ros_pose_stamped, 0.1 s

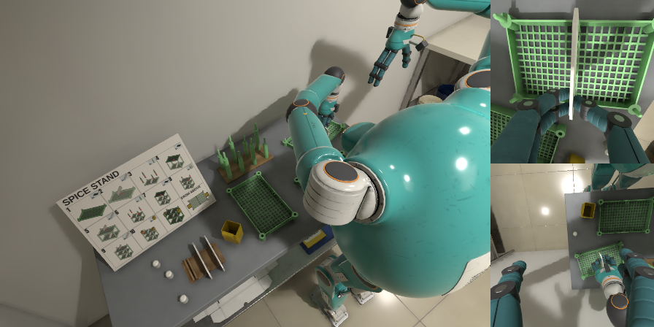R 301 -281 339, 0 0 -100, 0 100 0, 126, tips 0 -75 146, 12 74 147, -12 74 147. L 433 -148 69, -3 11 -99, 23 -97 -12, 0, tips 0 7 144, 12 -7 146, -12 -7 146. Base. Camera -174 498 883, 60 -26 -76, -52 -85 -12
right_pose: {position: {x: 0.3011, y: -0.2807, z: 0.3389}, orientation: {x: 0.000, y: 1.000, z: 0.002, w: 0.002}}
right_gripper: {position: 0.1261}
right_thumb: {thumb_x: 0.0000, thumb_y: -0.0749, thumb_z: 0.1456}
right_index: {index_x: 0.0115, index_y: 0.0736, index_z: 0.1467}
right_middle: {middle_x: -0.0115, middle_y: 0.0737, middle_z: 0.1467}
left_pose: {position: {x: 0.4330, y: -0.1479, z: 0.0691}, orientation: {x: -0.991, y: -0.116, z: 0.010, w: 0.058}}
left_gripper: {position: 0.0000}
left_thumb: {thumb_x: 0.0000, thumb_y: 0.0074, thumb_z: 0.1441}
left_index: {index_x: 0.0115, index_y: -0.0071, index_z: 0.1463}
left_middle: {middle_x: -0.0115, middle_y: -0.0069, middle_z: 0.1461}
base: {forward: 0.0000, left: 0.0000, turn_left: 0.000}

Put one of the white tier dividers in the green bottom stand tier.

right_pose: {position: {x: 0.3012, y: -0.2806, z: 0.3389}, orientation: {x: 0.000, y: 1.000, z: 0.002, w: 0.002}}
left_pose: {position: {x: 0.4341, y: -0.1449, z: 0.0641}, orientation: {x: -0.992, y: -0.116, z: 0.007, w: 0.055}}
left_thumb: {thumb_x: 0.0000, thumb_y: -0.0186, thumb_z: 0.1280}
left_index: {index_x: 0.0115, index_y: 0.0168, index_z: 0.1323}
left_middle: {middle_x: -0.0115, middle_y: 0.0160, middle_z: 0.1332}
base: {forward: 0.0001, left: 0.0000, turn_left: 0.000}
